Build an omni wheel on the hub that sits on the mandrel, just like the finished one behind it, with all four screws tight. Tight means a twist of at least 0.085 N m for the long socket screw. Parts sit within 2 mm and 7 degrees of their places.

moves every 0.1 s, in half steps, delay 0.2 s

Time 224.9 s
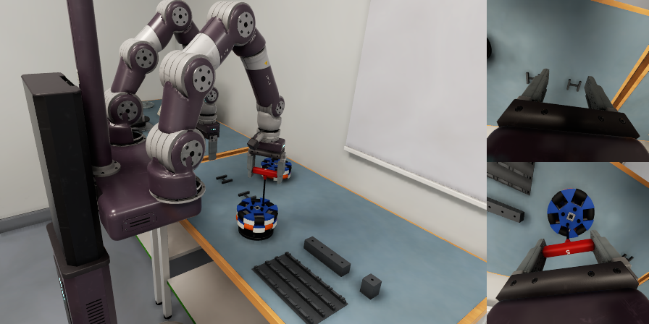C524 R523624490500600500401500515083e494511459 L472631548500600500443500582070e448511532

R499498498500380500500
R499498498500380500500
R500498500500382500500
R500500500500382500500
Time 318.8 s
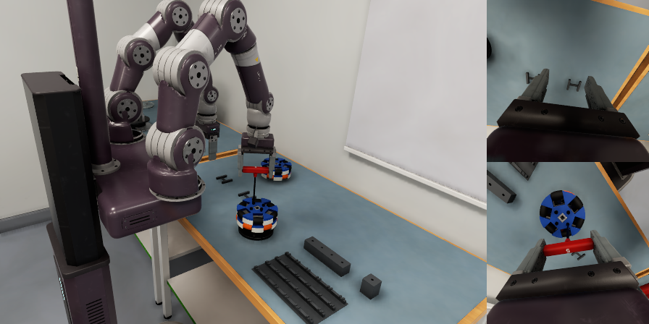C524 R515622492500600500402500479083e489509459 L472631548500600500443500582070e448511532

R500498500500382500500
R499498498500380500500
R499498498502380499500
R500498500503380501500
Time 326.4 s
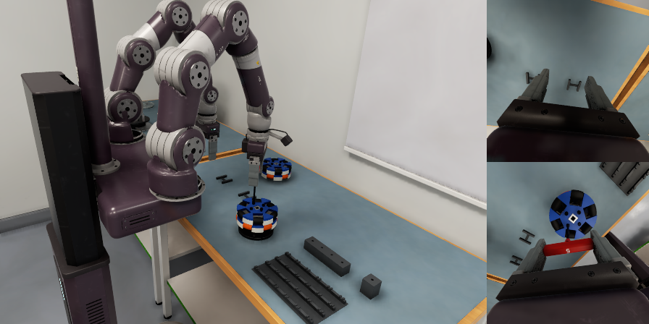C524 R515625492500600501461501408083e490511460 L472631549500600500443500582070e448511532

R496498498498618501500
R496498498498618501500
R496498498498620501500
R497498499498620501500
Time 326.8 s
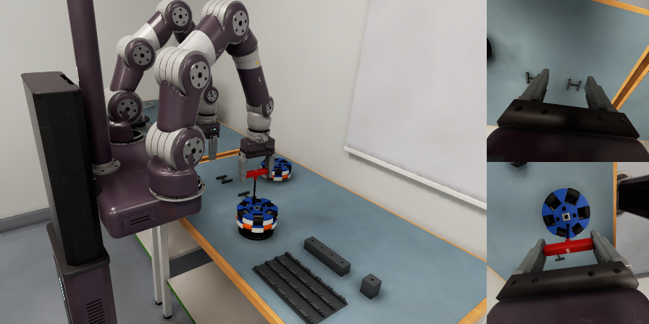C524 R515625492500600500404500471083e490511460 L472631549500600500443500582070e448511532

R497498499500620500500
R497498499500620500500
R497500499500620500500
R497500499500620500500
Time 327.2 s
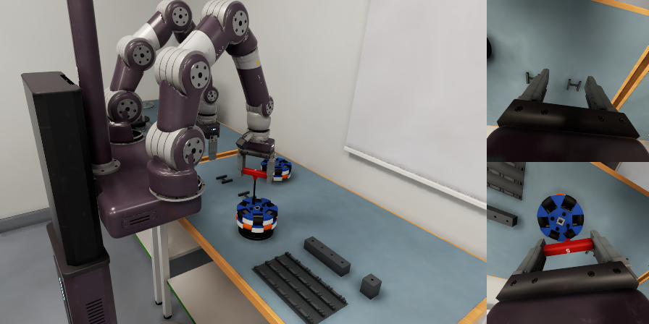C524 R515625492500600500418500557083e490511460 L472631548500600500443500582070e448511532

R497500499500618500500
R497498499500618500500
R500498500500620500500
R500500500500620500500
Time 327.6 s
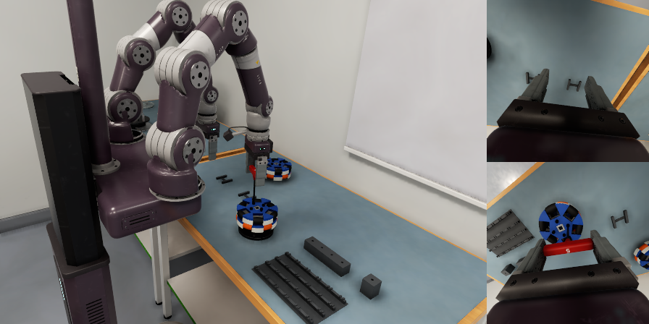C524 R515625492500600500492500600083e490511460 L472631549500600500443500582070e448511532

R499500498500620500500
R499500498500620500500
R499500498500620500500
R499500498499620498500
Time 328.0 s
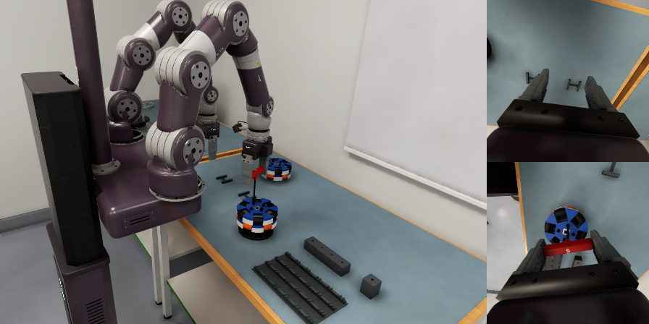C524 R515625493500600500573500568083e490511461 L472631548500600500443500582070e448511532

R499500498499620498500
R499502498500612500500
R499502498500570500500
R499502498500526500500
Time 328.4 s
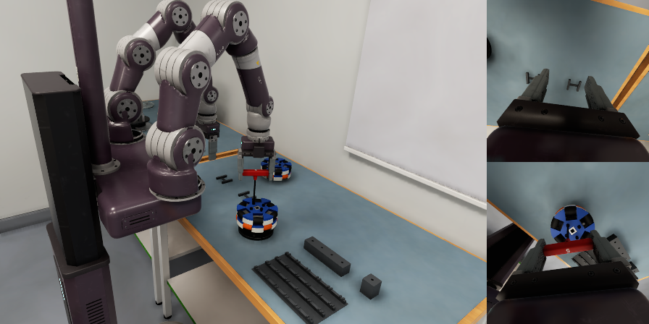C524 R515625493500600500599500488083e490511461 L472631549500600500443500582070e448511532

hold
hold
R499496498500492500500
R499490498500486500500
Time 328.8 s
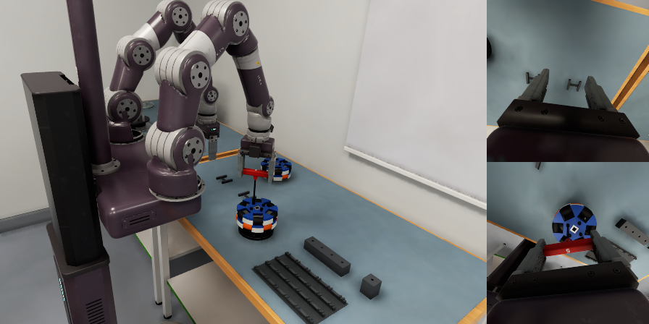C524 R515625493500600500597500476083e490511461 L472631549500600500443500582070e448511532

R499486498500484500500
R497486499500476500500
R497490499500442500500
R499494498500406500500
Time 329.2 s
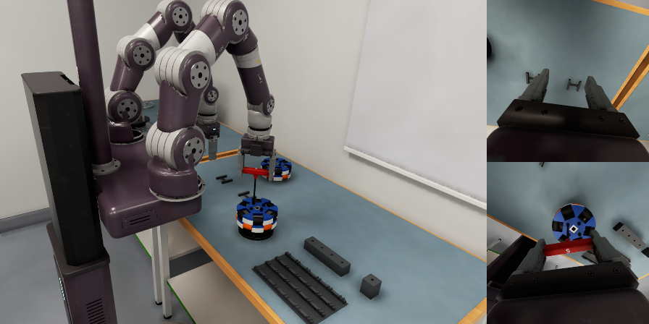C524 R515623493500600500599500489083e489510460 L472631548500600500443500582070e448511532

R499498498500390500500
R497498499503386501500
R496498498501386502500
R498498497500386500500
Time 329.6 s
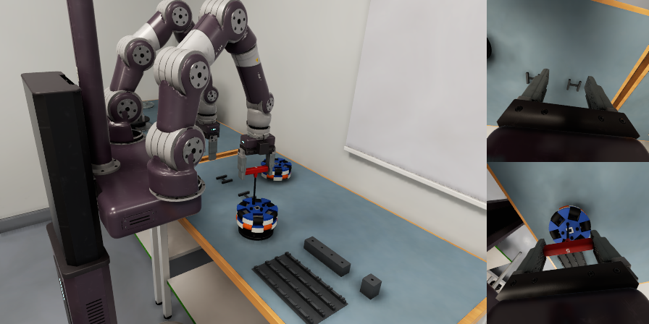C524 R515622493500600500579500561083e489510459 L472631549500600500443500582070e448511532

R499498498500386500500
R498498497501386502500
R498498497501386502500
R498498497500384500500
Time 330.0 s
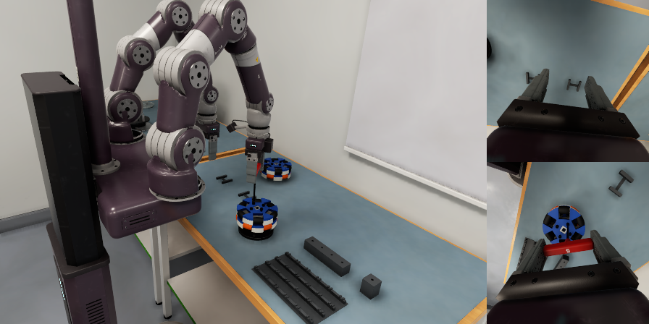C524 R515622492500600500507500600083e489510459 L472631549500600500443500582070e448511532

R499498498500384500500
R499500498500386500500
R499500498500386500500
R498498497502384499500
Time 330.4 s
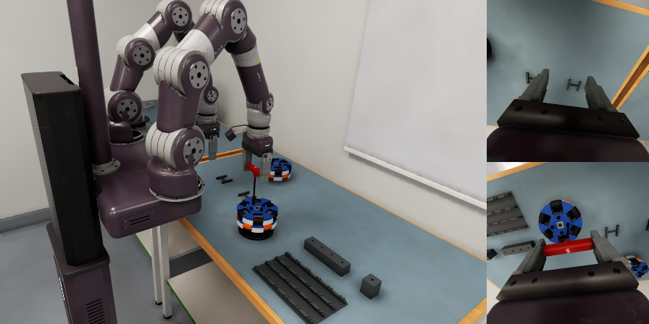C524 R515622492500600500429500570083e489510459 L472631548500600500443500582070e448511532

R500498496500384500500
R501498497500386500500
R500498500500386500500
R500498500500384500500
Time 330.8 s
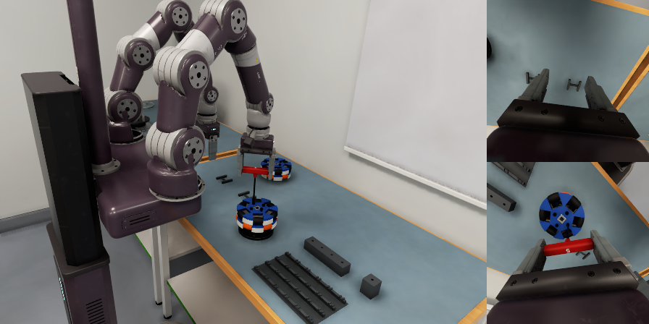C524 R515622492500600500400500492083e489510459 L472631548500600500443500582070e448511532

R499502498500382500500
R499504498501392502500
R499506498503440501500
R499506498502492499500
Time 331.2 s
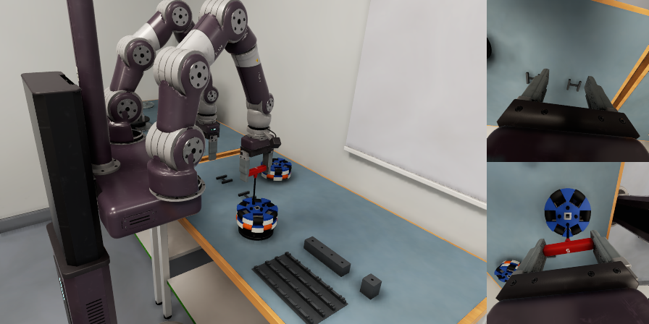C524 R515623492500600500440500420083e489510460 L472631549500600500443500582070e448511532

R499506498500512500500
R499504498500518500500
R498502497500554500500
R496500498500594500500
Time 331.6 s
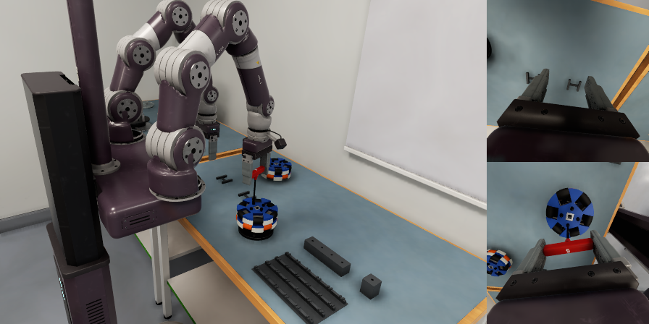C524 R515625492500600500439500421083e490511460 L472631548500600500443500582070e448511532

R496498498498612501500
R497498499498614501500
R497500499498616501500
R497500499500616500500
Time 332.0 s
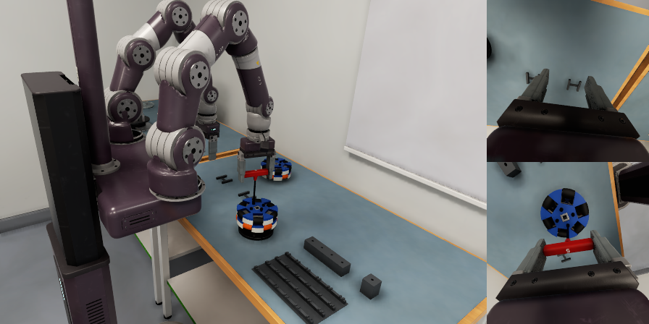C524 R515625492500600500401500485083e490511460 L472631549500600500443500582070e448511532

R496500498500616500500
R497500499500616500500
R497500499500618500500
R497500499500616500500
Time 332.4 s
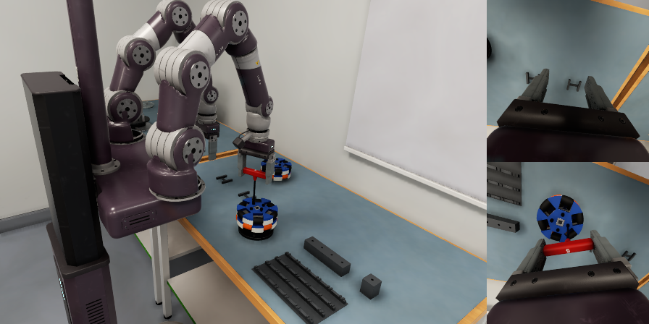C524 R515625492500600500425500566083e490511460 L472631548500600500443500582070e448511532

R499500498500616500500
R499498498500616500500
R499498498500616500500
R499500498500616500500
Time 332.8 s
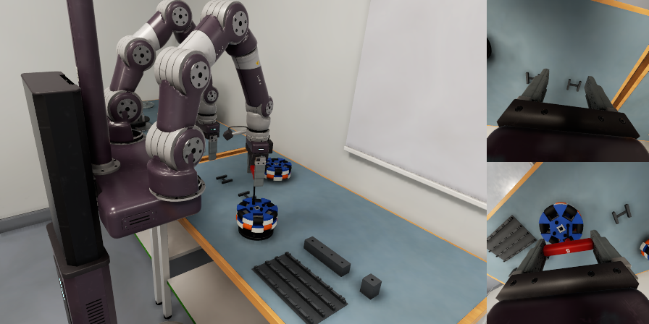C524 R515625492500600500501500600083e490511461 L472631549500600500443500582070e448511532

R499500498500618500500
R499500498500618500500
R499500498499618498500
R499502498499610498500
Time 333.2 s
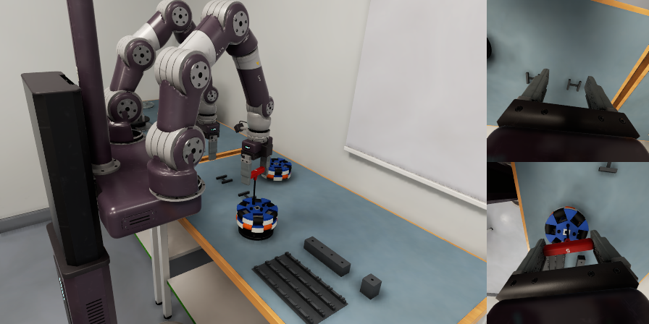C524 R515625492500600500578500563083e490511460 L472631548500600500443500582070e448511532

R499502498500570500500
hold
R499502498500504500500
hold
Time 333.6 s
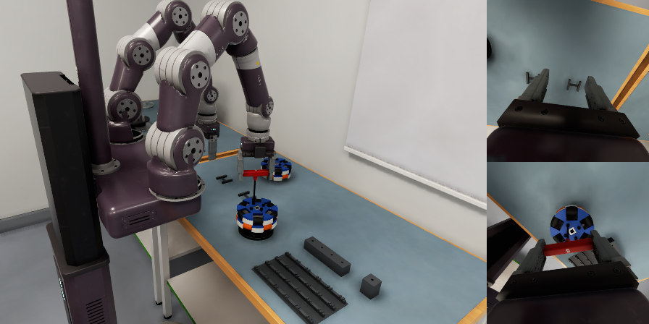C524 R515625492500600500599500515083e490511461 L472631548500600500443500582070e448511532

hold
hold
R499496498500492500500
R499490498500486500500
R499484498500484500500
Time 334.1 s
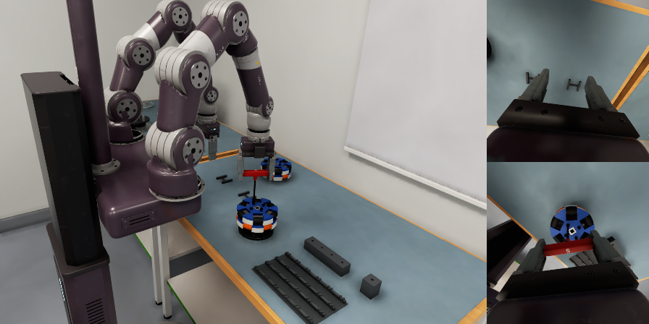C524 R515625493500600500599500515083e490511461 L472631549500600500443500582070e448511532

R499486498500476500500
R497492499500442500500
R497496499500406500500
R497498499500388500500
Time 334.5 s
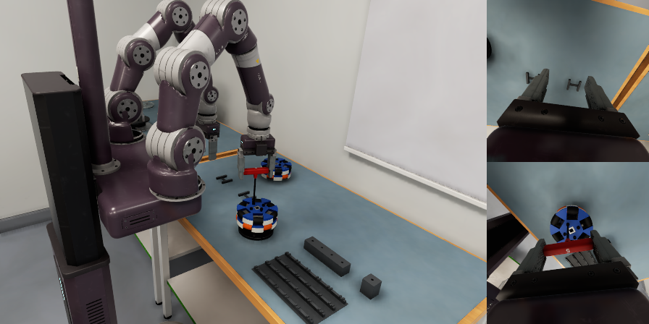C524 R515623492500600500595500532083e489510460 L472631548500600500443500582070e448511532

R499498498501386502500
R498498497501386502500
R498498497500386500500
R498498497500384500500
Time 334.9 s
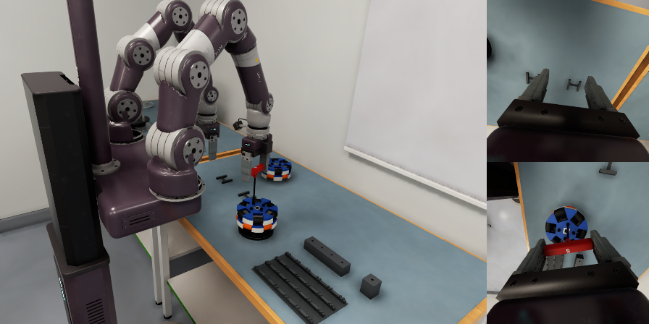C524 R515623493500600500541500591083e489510459 L472631549500600500443500582070e448511532

R499498498501386502500
R499498498501386502500
R499498498500386500500
R498498497502384499500
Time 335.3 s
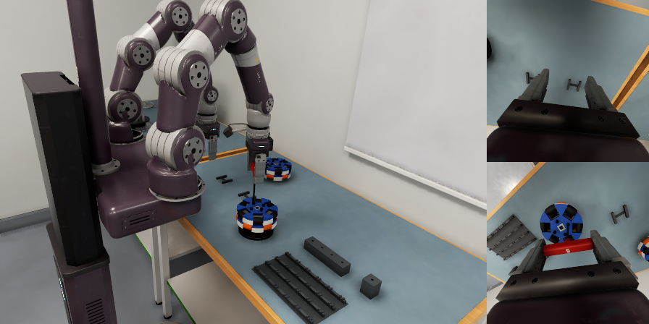C524 R515623492499600500459500591083e489510459 L472631548500600500443500582070e448511532

R498498497502384499500
R501498497500384500500
R501498497500386500500
R501498497500386500500
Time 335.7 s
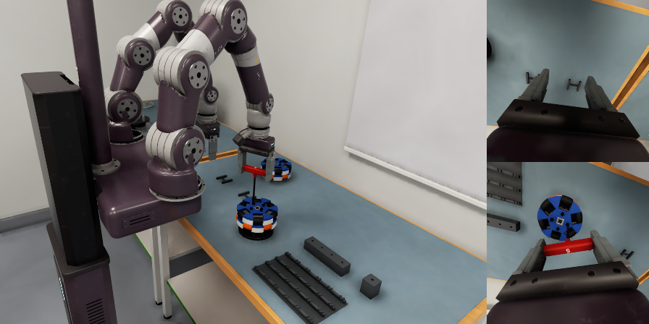C524 R515623492500600500404500528083e489510459 L472631548500600500443500582070e448511532

R499498498500386500500
R500498500500384500500
R500500500502384499500
R499502498502382499500
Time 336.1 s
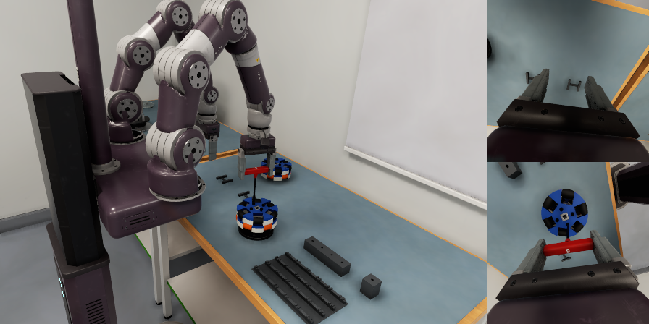C524 R515622492500600500416500446083e489510459 L472631548500600500443500582070e448511532

R499504498500390500500
R499506498500440500500
R499506498500492500500
R499506498502512499500
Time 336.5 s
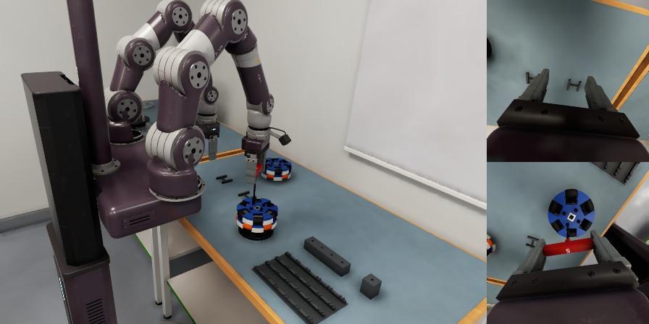C524 R515623492500600500480500402083e490510460 L472631548500600500443500582070e448511532

R499504498500520500500
R498502497500554500500
R498500497500592500500
R498500497498610501500
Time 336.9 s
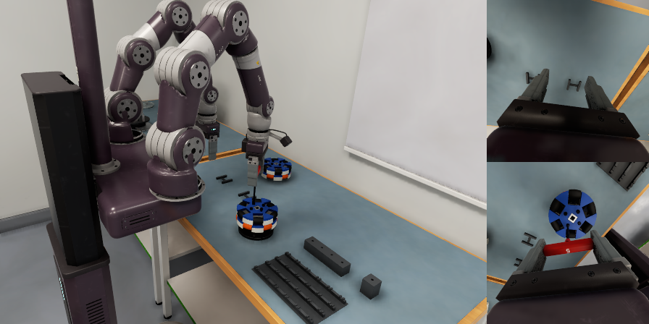C524 R515625492500600500468500405083e490511460 L472631549500600500443500582070e448511532

R497500499498614501500
R496500498498616501500
R496500498500616500500
R496500498500616500500
